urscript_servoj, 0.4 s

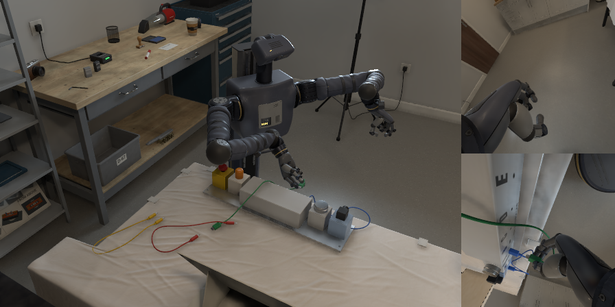R joints 92 30 -108 141 -152 88 109, 459 -53 78, 98 20 -4, -6 7 -100, 6, tips 15 46 123, 23 67 125, 6 67 125, -10 43 56, -22 42 51. L joints 112 71 -92 124 76 -111 120, 445 360 167, 9 -16 -98, -32 -94 13, 16, tips 17 -25 107, 17 -69 108, 6 -43 74, -10 -40 66, -21 -39 59. Torso joints 495. Base. Camera 1505 -896 1081, -75 37 -55, 45 89 0
servoj([1.6035, 0.5234, -1.8779, 2.4571, -2.6603, 1.5318, 1.9076]) # right
rq_move(238) # right
set_thumb([0.015, 0.046, 0.123]) # right
set_index([0.023, 0.067, 0.125]) # right
set_middle([0.006, 0.067, 0.125]) # right
set_ring([-0.010, 0.043, 0.056]) # right
set_little([-0.022, 0.042, 0.051]) # right
servoj([1.9612, 1.2413, -1.6100, 2.1590, 1.3312, -1.9450, 2.0873]) # left
rq_move(213) # left
set_thumb([0.017, -0.025, 0.107]) # left
set_index([0.017, -0.069, 0.108]) # left
set_middle([0.006, -0.043, 0.074]) # left
set_ring([-0.010, -0.040, 0.066]) # left
set_little([-0.021, -0.039, 0.059]) # left
set_torso([0.495])
set_base([0.000, 0.000, 0.0000])

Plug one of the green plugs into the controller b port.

servoj([1.6198, 0.6704, -1.9131, 2.4601, -2.6901, 1.4096, 1.8487]) # right
rq_move(255) # right
set_thumb([0.020, 0.077, 0.105]) # right
set_index([0.022, 0.049, 0.119]) # right
set_middle([0.006, 0.051, 0.119]) # right
set_ring([-0.010, 0.043, 0.055]) # right
set_little([-0.021, 0.041, 0.051]) # right
servoj([1.9619, 1.2400, -1.6094, 2.1586, 1.3320, -1.9463, 2.0878]) # left
rq_move(212) # left
set_index([0.017, -0.070, 0.108]) # left
set_middle([0.006, -0.044, 0.074]) # left
